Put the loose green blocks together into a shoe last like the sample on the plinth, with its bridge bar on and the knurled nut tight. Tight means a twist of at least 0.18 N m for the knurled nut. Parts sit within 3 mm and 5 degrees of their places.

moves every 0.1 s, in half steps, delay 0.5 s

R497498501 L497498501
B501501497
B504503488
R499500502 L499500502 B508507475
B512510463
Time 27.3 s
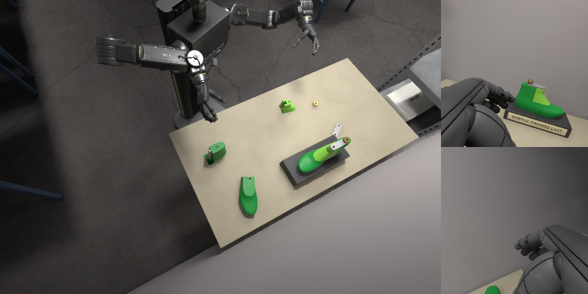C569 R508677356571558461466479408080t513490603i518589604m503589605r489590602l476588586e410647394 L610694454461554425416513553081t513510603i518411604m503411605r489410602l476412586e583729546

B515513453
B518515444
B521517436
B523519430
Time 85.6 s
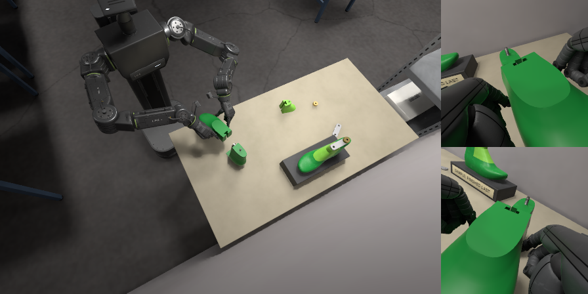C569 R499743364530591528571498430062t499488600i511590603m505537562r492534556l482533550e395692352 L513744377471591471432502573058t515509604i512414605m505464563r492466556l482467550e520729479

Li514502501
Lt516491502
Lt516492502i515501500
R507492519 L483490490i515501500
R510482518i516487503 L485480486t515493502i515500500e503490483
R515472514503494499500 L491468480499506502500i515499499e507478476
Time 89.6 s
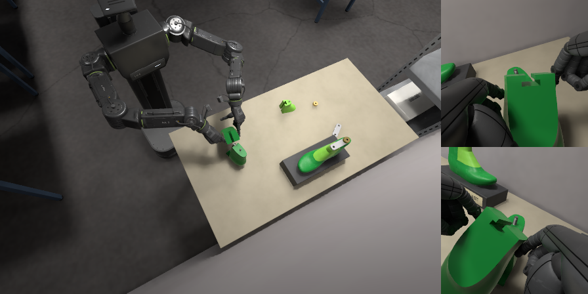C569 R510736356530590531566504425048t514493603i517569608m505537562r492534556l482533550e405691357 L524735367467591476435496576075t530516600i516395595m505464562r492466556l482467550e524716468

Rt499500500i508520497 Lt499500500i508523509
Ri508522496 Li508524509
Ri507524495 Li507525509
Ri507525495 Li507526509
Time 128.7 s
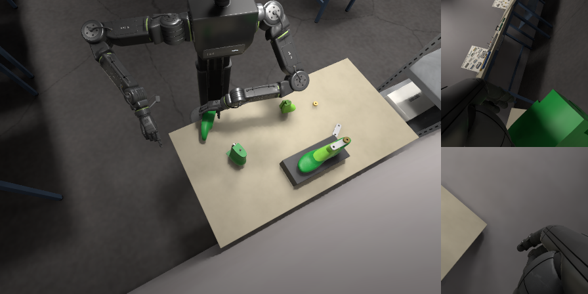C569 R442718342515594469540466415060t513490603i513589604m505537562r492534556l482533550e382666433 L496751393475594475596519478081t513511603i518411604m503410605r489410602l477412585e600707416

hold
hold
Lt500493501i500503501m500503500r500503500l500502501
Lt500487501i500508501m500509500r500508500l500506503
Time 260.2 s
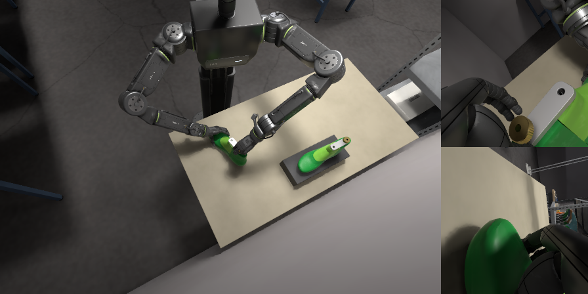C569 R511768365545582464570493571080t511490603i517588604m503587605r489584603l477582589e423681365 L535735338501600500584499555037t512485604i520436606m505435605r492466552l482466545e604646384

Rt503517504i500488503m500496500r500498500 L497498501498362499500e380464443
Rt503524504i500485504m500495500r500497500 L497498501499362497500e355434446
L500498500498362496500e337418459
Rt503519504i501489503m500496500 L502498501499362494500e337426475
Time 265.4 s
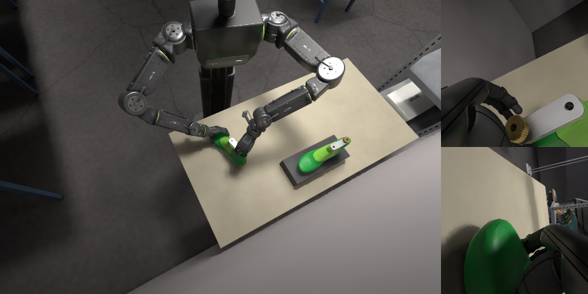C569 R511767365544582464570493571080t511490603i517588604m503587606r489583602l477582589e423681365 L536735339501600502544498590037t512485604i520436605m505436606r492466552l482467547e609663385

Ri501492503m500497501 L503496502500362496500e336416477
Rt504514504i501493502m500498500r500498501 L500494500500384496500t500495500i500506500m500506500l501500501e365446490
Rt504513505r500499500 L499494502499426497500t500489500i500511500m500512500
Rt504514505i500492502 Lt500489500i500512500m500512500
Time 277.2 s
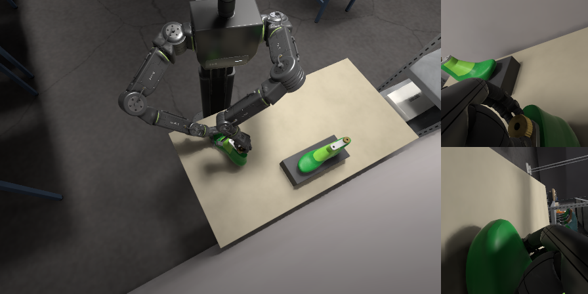C569 R511768365544582464571493571080t511492604i517589604m503588605r489584602l477582589e423681364 L535735338500600500406501535022t513477604i520442605m505443605r492466552l483467547e566645373

Rt503512503i500491503m501497500r500497501 L501498503502620501500e630540533
Rt503517503i500488503m500495500 L502498504499620502500r499499499l500499499e614530540
Rt502525504i500485504m500494501 L502498504499620502500e599524542
Rt502522504i500489503m500494501 L500498504499620502500e577516538
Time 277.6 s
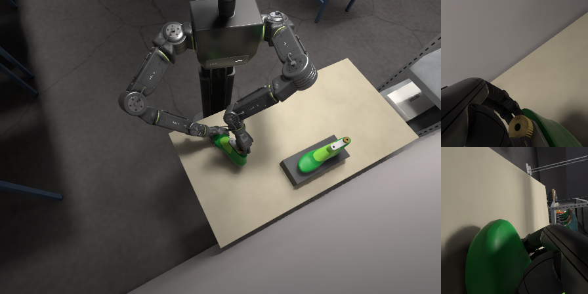C569 R511768365544582464570493571080t511490603i517589604m503587606r489584602l477582589e423681364 L535735338501600500442501581022t513477604i520443606m505443605r492466550l483467545e575644374

Rt502514503i500492502m500496500r500498500 L501500503499610502500e549504528
Rt502509502i500494502m500497500r500499500 L501500503499598502500r500499499l500499499e518488513
Ri500493502 L500500504501586503500e470446496
Rt502517504i500489503m500496501r500497500 L498498499499568502500e486480496
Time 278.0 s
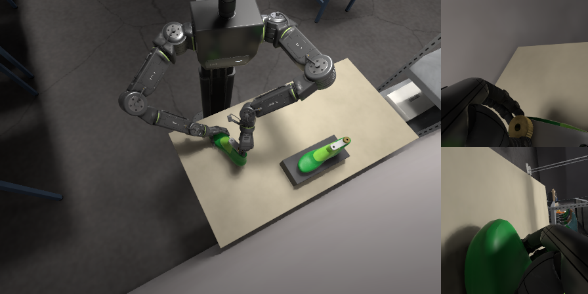C569 R511768365544582464570493571080t512491604i517587605m503587605r489583603l477582589e423681364 L535735338501600500510500599022t513477604i520443606m505444605r492466548l482466543e596648379

Rt502519504 L499498497499552502500e517532503
Rt502513503i501493502m500496500r500498501 L501498498499542502500
Rt503511503r500496501 L502500504499540502500e540578515
Ri501493502r500496501 L502500504499540502500
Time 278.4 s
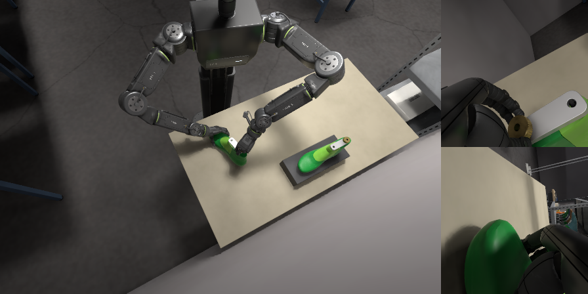C569 R511768365545582464570493571080t512490603i517589604m503587605r489584602l477582589e423681365 L535735339501600500569499573022t512477604i520443606m505443605r491465548l482465543e606649384

Rt502512503i500492503r500498500 L502498504500540500500
Rt502516504i500491503m500496501 L501498503500554500500
Rt502513503i500492502 L501498503500578500500
Rt502512503i501493502m500497501r501497501 L500498504500580500500
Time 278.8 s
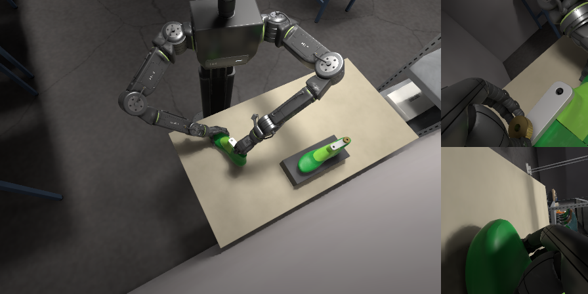C569 R511768365544582464570493571080t512491604i517588604m503587605r489584603l477582589e423681365 L535735338501600500590500544022t512478604i520444605m506443605r492465547l482465542e608653385

Rt502511503r501497501 L498498503501556503500
Rt503514504i500492503
Rt502516504i500491503m500495501r500497501
Ri500489503
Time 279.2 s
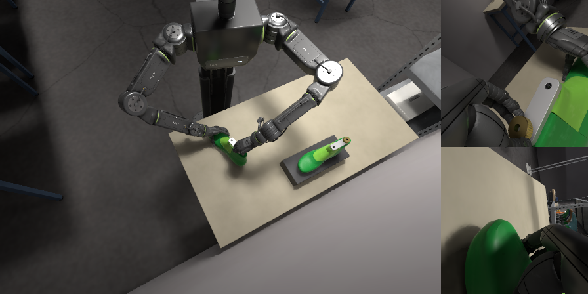C569 R511768365544582464570493571080t511490603i517588604m503587605r489584602l477582589e423681364 L536735338501600500599499514022t512478604i520444605m506443605r492465547l482465542e610665386

Rt502513503i500491502
Rt502514503i500490503 Lt502485496i499508498m500507498e497492498
Rt502512503i501493502r500499500 L499498502498504499500t500499500i500500501m500501500
Rt501509502i501495501m500497500r501500500 L499498502498480499500t500501500i500499500m500499500
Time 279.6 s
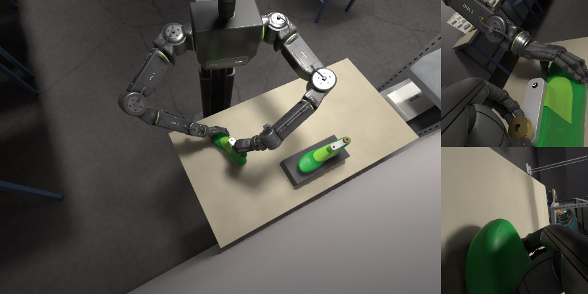C569 R511767365545582464570493571080t512491604i517589604m503587606r489584603l477582589e423681364 L535735338500600500599500489022t512478604i520444605m506443605r492465547l482465542e607670385

Rt501510503i501492502 L502500501499434497500t500501500i500498500m500498500
Rt502519504i500488503m500496500r500499500e503504499 L502498501498406499500t500501499i500498499m500497499e519424512
Rt502524504i500486504m500495501r500499500 L501498503499408502500t501501500i500497500m500497500e497398501
Ri500487503 L501496503498422503500t501506500i500494500m500493500r500501503l500501503e475394492
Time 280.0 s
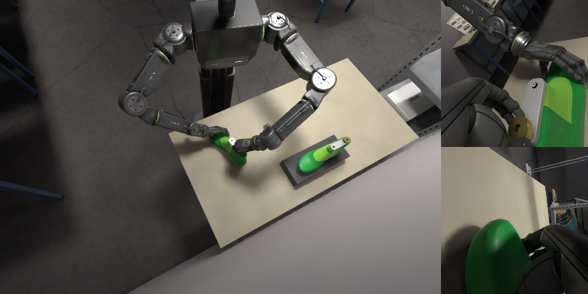C569 R511768365545582464570493571080t512491604i517588604m503587606r489584603l477582589e423681364 L535735338500600500599500489023t512478604i520443606m506443605r492465547l482465542e607670384

Rt503522504i501489503 L500498504501432503500t501505500m500495501e476430493
Rt503519503m501495500r500499500 L498498508502428501500t501503500m500498500r500502504l500502505e507500504
Rt503516503i501491502m501495500r500499500 L499500506502406501500r500501505l500500503
Rt503510502i501493502m501496500 L503498499496380502500r500500504
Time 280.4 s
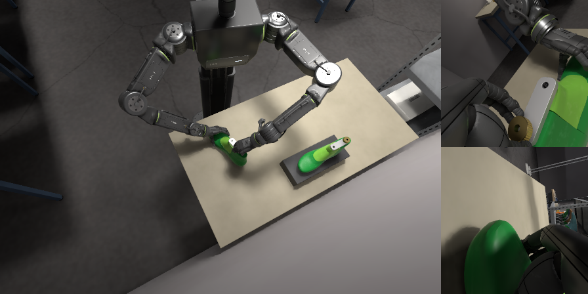C569 R511767365545582464570493571080t511490603i516588604m503586606r490584603l477582589e423681365 L536735338502600499596498526028t511481604i520441605m506440605r492465547l482465542e610663386

Rt503507502i501495501m500497500r500499500 L504494493493364503500r500499503l500500501e486580489
Rt502506502i501497501m500498500 L501494494492360502500l500500501e455554470
Rt502505502m500499500 L499496497496360500500r500500501e414512449
L497500501498362499500l500500501e381462441
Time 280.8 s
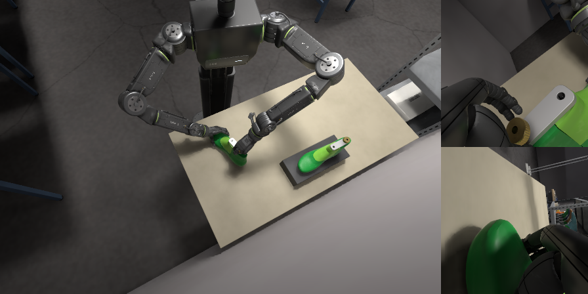C569 R511768365545582464570493571080t511492604i516588604m503587605r489585603l477582589e423681364 L535736340502600502571497570038t512486604i520435606m506436605r492467552l482467547e609654385

Rt502511503i500493502m501497501 L497498501499362497500e345412440
Rt502519504i500489503m501494501r500497500 L500496500498362496500l501501501e326394454
Rt503525504i500485504m501492501r500496501 L502494501499362494500l501501501e328406474
Rt503523504i500486504 L503492502498378496500t500495500i499506500m500504501e358436490
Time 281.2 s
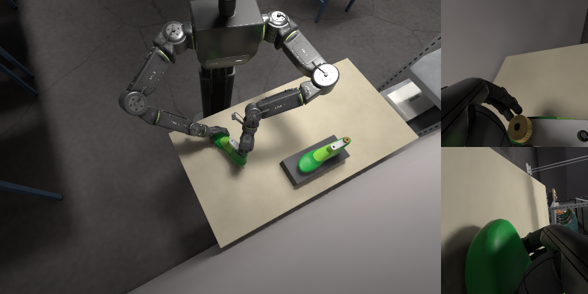C569 R511768365544582464570493571080t511490603i517588604m503587605r489584602l477582589e423681365 L536735338500600501507499600038t513486604i520435606m506436605r492466555l481466548e607664384

Rt503518503i500489503m500494501 L502492501499418497500t500490500i499511500m500509501e409468498
Rt503512503i500492503m500496501r500499500 L502494501499458497500t500488500i500513500m500512500e455488501
Rt503509502i500493502m500497500 Lt500496500i500502499m500501499
Rt504514503i500489503m500496500r500498500 Lt501491497i499505498m499504497r500500499l500500499
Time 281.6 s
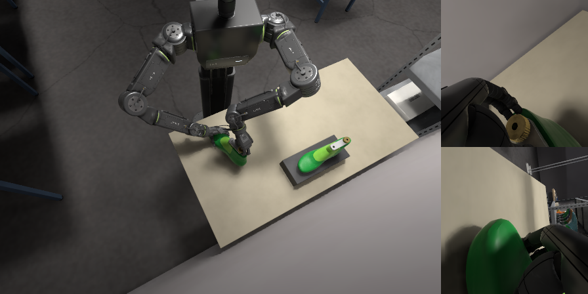C569 R511768365544582464570493571080t511492604i517589604m503588605r489584602l477582589e423681364 L535736338499600500432499573038t513486604i520435606m506436605r492466555l482467549e584653374

Rt504523504i500486504m500493501r500496501 Lt502480493i498510496m499509495r500500497l500500498
Rt503521504i500488503r500497501 Lt503473489i498515495m499513494
Rt503514503i500491502m500495501 Lt503475490l501500498
Rt504513503i500492502m500497500r500499500 Lt503473490i498517495m500515495r500500498l501499498
